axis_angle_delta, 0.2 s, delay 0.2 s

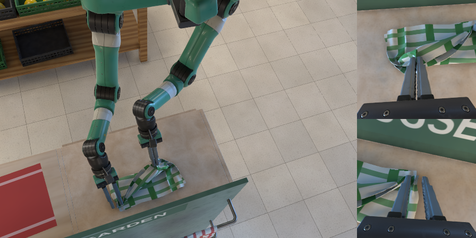R 484 -294 1163, 67 14 -73, 20 -98 0, 22. L 379 -119 1209, 53 6 -85, 11 -99 0, 2. Base. Camera 810 -250 2488, -41 19 -89, 27 96 8

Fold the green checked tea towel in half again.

right position: 0.0 0.0 0.0
left position: 4.2 3.1 -0.2; rotation: -0.11 -0.24 0.97 0.5; gripper: 0.2
base: 0.0 0.0 0.0
